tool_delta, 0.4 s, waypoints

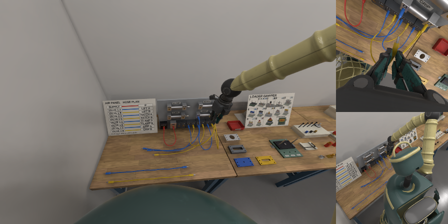R 283 500 469, -3 100 9, 96 1 28, 12. Head 6 43. Camera 810, 0 68 73, 100 0 0

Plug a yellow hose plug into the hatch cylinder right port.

R542581528498501520488 E499500
